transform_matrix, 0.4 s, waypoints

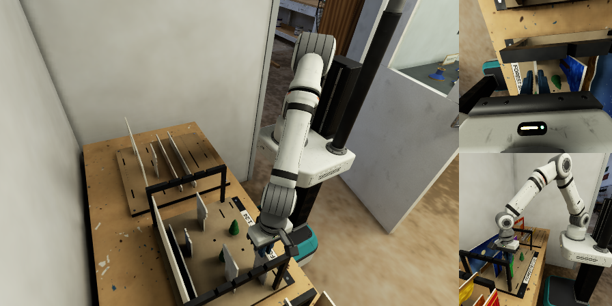R 471 385 154, 0 0 -100, 100 -4 0, 10. Base. Camera 776 647 816, -41 -66 -63, -87 49 6
matrix: 0.042 0.999 -0.002 0.471 0.999 -0.042 0.001 0.385 0.001 -0.002 -1.000 0.154; gripper: 0.010
base: 0.000 0.000 0.000

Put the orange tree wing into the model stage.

matrix: 0.042 0.999 -0.001 0.481 0.999 -0.042 0.001 0.341 0.001 -0.001 -1.000 0.224; gripper: 0.026
